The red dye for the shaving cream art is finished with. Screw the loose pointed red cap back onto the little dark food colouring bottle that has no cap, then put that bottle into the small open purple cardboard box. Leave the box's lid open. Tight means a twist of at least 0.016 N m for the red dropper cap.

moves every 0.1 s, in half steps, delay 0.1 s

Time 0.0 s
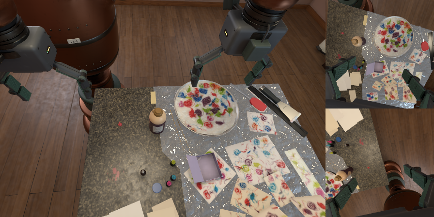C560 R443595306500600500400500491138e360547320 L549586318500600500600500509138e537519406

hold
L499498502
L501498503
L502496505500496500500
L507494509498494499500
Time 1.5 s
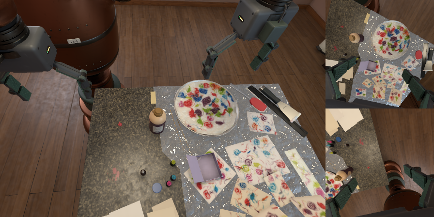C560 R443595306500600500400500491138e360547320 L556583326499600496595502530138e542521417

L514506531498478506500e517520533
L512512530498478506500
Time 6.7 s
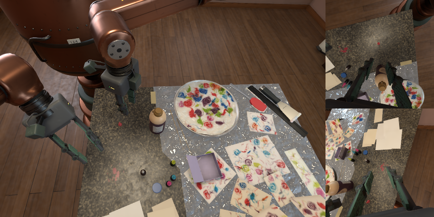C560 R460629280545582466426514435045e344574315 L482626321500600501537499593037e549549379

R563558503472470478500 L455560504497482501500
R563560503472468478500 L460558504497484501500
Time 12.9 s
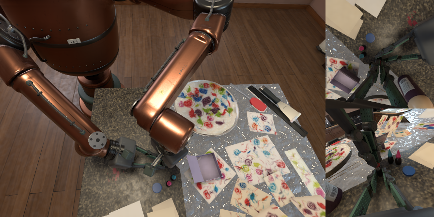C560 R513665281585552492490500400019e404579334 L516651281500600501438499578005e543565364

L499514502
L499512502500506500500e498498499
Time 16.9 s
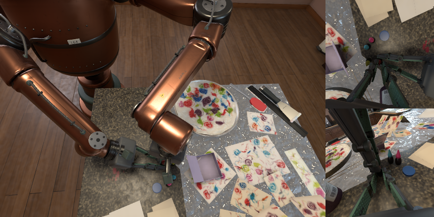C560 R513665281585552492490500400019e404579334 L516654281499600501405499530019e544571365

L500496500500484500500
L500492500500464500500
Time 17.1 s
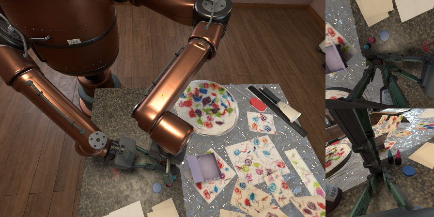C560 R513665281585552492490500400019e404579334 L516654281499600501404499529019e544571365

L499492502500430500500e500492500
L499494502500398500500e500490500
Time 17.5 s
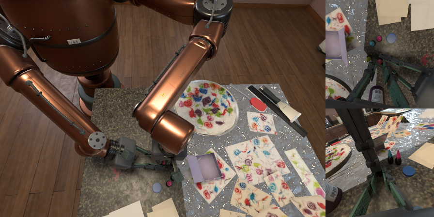C560 R513665281585552492490500400019e404579334 L516653282499600501400499492020e544570365

L498500499501370498500e498492499
L500500500501370498500
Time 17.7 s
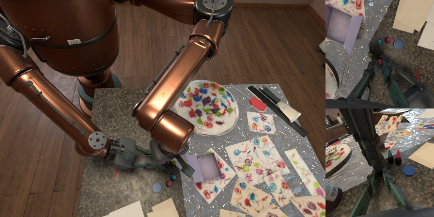C560 R513665281585552492490500400019e404579334 L516653281499600500412499453020e544570365

L498502499500370500500
L499504502500370500500
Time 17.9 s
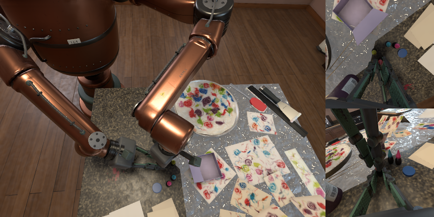C560 R513665281585552492490500400019e404579334 L516653281499600500438500422020e544569365

L499504502500370500500e500496500
L500502500500378500500
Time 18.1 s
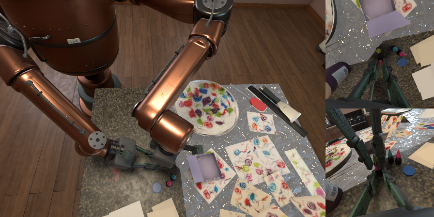C560 R513665281585552492490500400019e404579334 L516654281499600500474500403020e544569365

L498500499500416500500
L499500502500458500500
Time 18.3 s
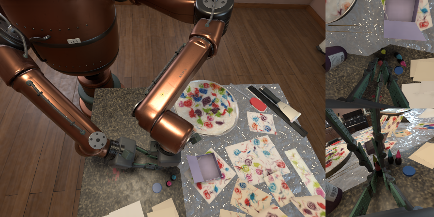C560 R513665281585552492490500400019e404579334 L516654281499600499513499401020e544569365

hold
L500500500500498500480
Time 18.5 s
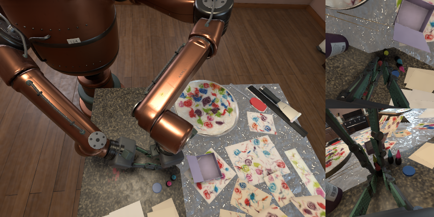C560 R513665281585552492490500400019e404579334 L516654281500600499531500405020e544569365

hold
hold
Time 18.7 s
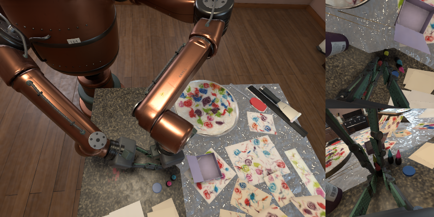C560 R513665281585552492490500400019e404579334 L516654281500600499532499405018e544569365

hold
hold
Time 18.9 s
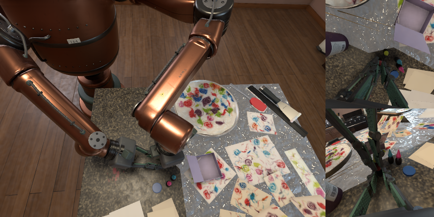C560 R513665281585552492490500400019e404579334 L516654281500600499532499405006e544569365

hold
L499498502500502500500
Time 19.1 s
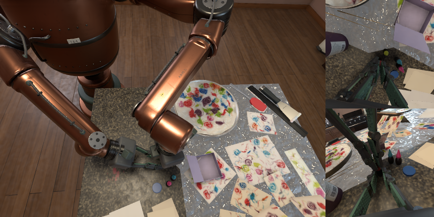C560 R513665281585552492490500400019e404579334 L516654281500600499532499405005e544569365

L499498502500516500500
L499498502500536500500
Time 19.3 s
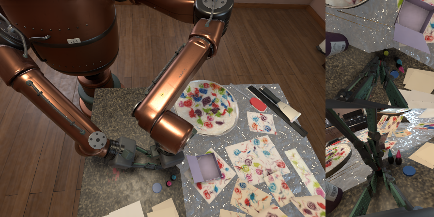C560 R513665281585552492490500400019e404579334 L516654281500600499531499405005e544569365

L499498502500570500500
L499498502500602500500
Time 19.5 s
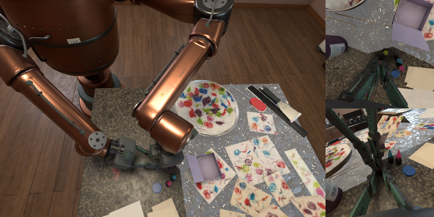C560 R513665281585552492490500400019e404579334 L516654281499600499523499403005e544569365

L499500502500624500500e499500497
L497500501501630498500
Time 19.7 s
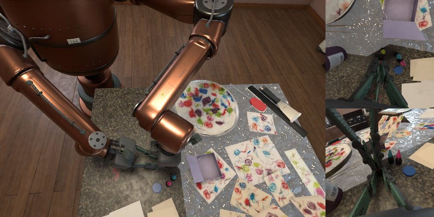C560 R513665281585552492491500400019e404579334 L516654281499600499494499400005e544570365

L497500501500630500500
L497498501500630500500
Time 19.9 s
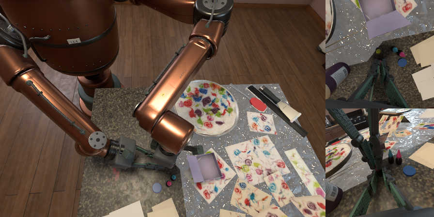C560 R513665281585552492491500400019e404579334 L516654281499600500455499411005e544569365

L499498502500632500500e500500500
L499498502500632500500
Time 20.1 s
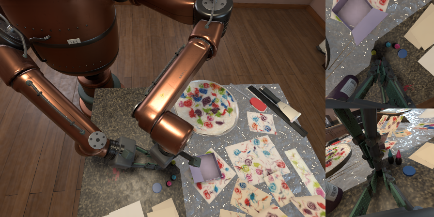C560 R513665281585552492491500400019e404579334 L516654281499600500423499436005e544570365

L499498502500632500500
L497500501500624500500
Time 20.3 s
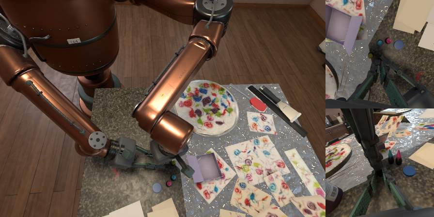C560 R513665281585552492491500400019e404579334 L516654281500600500404500472005e544570365

L499500502500586500500
hold
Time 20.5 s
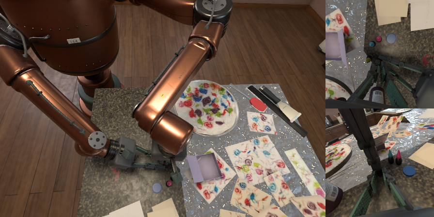C560 R513665281585552492491500400019e404579334 L516654281500600500401500512005e544571365

hold
hold
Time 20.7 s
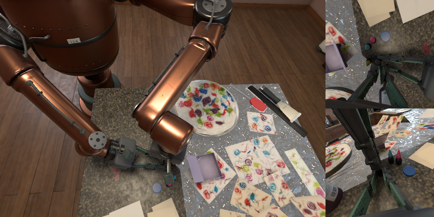C560 R513665281585552492491500400019e404579334 L516654281500600500404500529005e544571365

hold
L499498502500500500514
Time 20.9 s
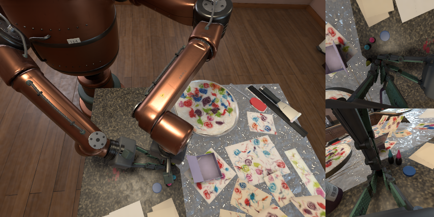C560 R513665281585552492491500400019e404579334 L516654281500600500404499529005e544571365

hold
hold
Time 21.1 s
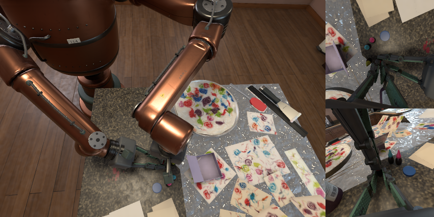C560 R513665281585552492490500400019e404579334 L516654281499600500404499529007e544571365

hold
hold
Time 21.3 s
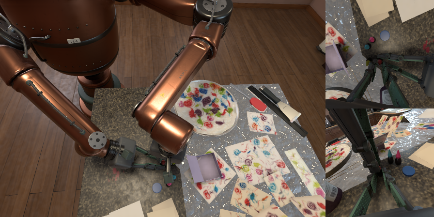C560 R513665281585552492490500400019e404579334 L516654282499600500404499529020e544571365

hold
L498496499500492500500
L498488499500478500500e497486497
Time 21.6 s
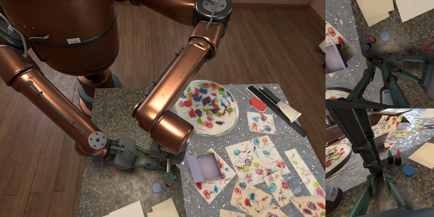C560 R513665281585552492490500400019e404579334 L516654282499600500404499529020e544571365

L498486499500448500500
L500490500500412500500
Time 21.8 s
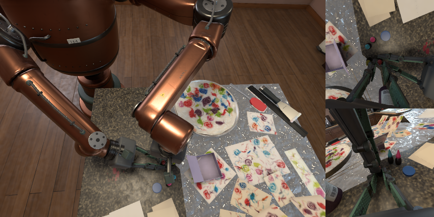C560 R513665281585552492490500400019e404579335 L516654281499600500403499524020e544571365

L499498502500386500500
L499500502500374500500
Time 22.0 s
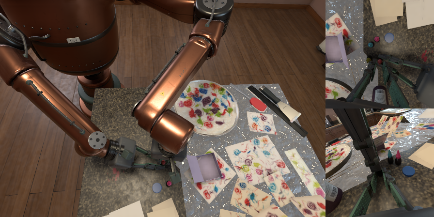C560 R513665281585552492490500400019e404579335 L516652281499600500400499501020e544569365

L497500501500370500500e499494497
L497500501500370500500
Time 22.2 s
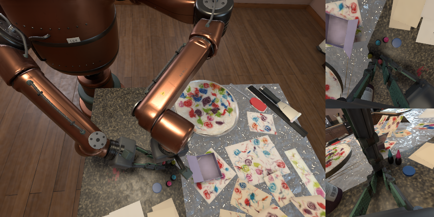C560 R513665281585552492490500400019e404579335 L516653281499600500407499463020e544570365

L498500499500370500500
L500502500500370500500
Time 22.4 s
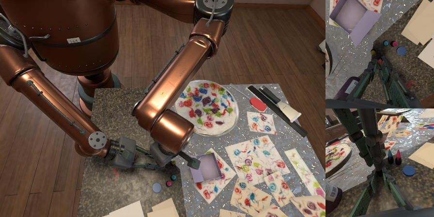C560 R513665281585552492490500400019e404579335 L516653281499600500430499429020e544569365

L500502500500370500500e499498497
L499504502500370500500
